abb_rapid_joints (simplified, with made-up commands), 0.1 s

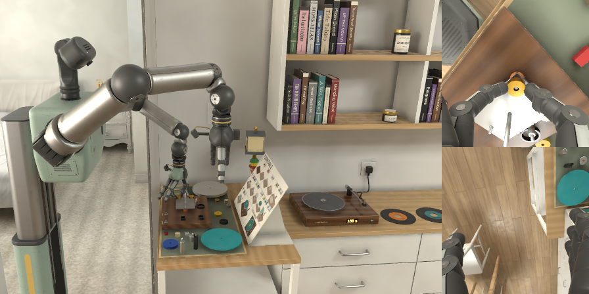R joints 133 25 -122 85 -84 38 51, 571 -198 453, 0 0 -100, 0 100 0, 126, tips 0 -75 145, 23 74 147, 0 74 147, -23 74 147. L joints 73 75 -100 108 -67 -10 -14, 395 412 77, -3 -3 -100, 71 70 -5, 18, tips 0 20 144, 23 -97 134, 0 -16 146, -23 -97 133. Torso joints 829. Base. Camera 519 -1475 954, 4 95 -32, 100 -3 2
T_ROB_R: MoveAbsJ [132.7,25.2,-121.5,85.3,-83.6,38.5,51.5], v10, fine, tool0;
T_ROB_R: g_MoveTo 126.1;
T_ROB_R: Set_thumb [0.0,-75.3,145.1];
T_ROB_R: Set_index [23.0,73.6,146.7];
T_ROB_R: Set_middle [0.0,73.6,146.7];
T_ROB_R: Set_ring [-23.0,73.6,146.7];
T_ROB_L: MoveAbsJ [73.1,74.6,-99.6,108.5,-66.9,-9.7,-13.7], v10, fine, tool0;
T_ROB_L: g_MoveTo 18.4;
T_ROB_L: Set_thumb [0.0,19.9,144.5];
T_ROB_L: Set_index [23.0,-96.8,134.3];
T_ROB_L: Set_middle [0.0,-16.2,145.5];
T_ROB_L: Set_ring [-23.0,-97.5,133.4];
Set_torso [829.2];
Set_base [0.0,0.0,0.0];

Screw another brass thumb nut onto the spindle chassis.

T_ROB_R: MoveAbsJ [132.8,25.3,-121.5,85.4,-83.6,38.4,51.5], v10, fine, tool0;
T_ROB_L: MoveAbsJ [73.6,73.8,-99.9,108.4,-68.3,-10.1,-39.1], v40, fine, tool0;
T_ROB_L: g_MoveTo 3.9;
T_ROB_L: Set_thumb [0.0,11.0,141.5];
T_ROB_L: Set_index [23.0,-90.9,139.3];
T_ROB_L: Set_middle [0.0,-4.5,141.0];
T_ROB_L: Set_ring [-23.0,-91.5,138.4];
Set_base [-0.1,0.0,0.0];
